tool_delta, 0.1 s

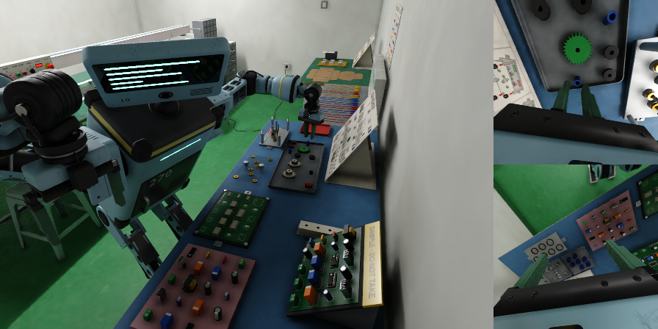R -280 337 406, 0 100 0, 58 0 81, 110. L 284 623 1319, 0 100 0, -76 0 65, 23. Base. Camera 682, -1 51 86, 100 2 0

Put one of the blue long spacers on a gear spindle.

R500500500 L500500501500500500500 B500500500
